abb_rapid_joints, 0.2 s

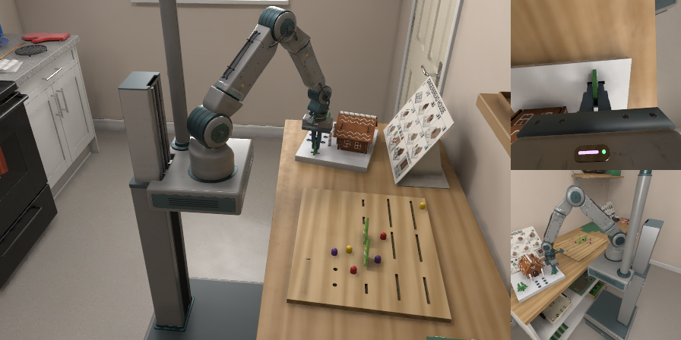R joints -44 40 -1 111 1 30 146, 403 332 60, 0 0 -100, -97 23 0, 6. Torso joints 602. Base. Camera 359 -1272 984, -10 83 -55, 99 11 -1
MoveAbsJ [-44.5,39.9,-0.7,110.7,1.3,29.6,146.0], vmax, fine, tool0;
g_MoveTo 6.5;
Set_torso [601.9];
Set_base [0.0,0.0,0.0];

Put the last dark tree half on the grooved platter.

g_MoveTo 25.5;
